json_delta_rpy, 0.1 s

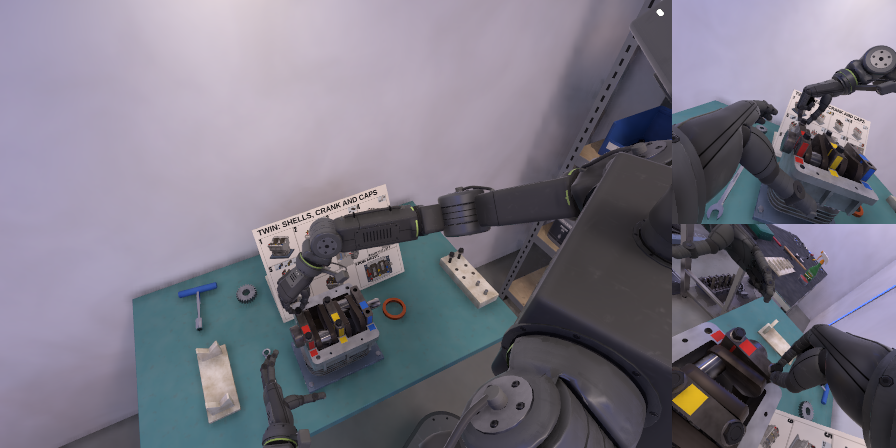R 528 102 228, 0 0 -100, 30 95 0, 3, tips 14 29 105, 13 51 106, 6 37 59, -8 35 52, -18 34 47. L 417 206 226, 13 -92 -36, -98 -7 -20, 81, tips 12 25 95, 18 -104 95, 3 -104 96, -10 -104 93, -24 -101 75. Base. Camera 137 363 976, 48 -50 -72, -75 -66 -4

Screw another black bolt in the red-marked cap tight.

{"right": {"grip": 0.11, "index": {"index_x": 0.5, "index_y": 1.3, "index_z": 0.1}}}
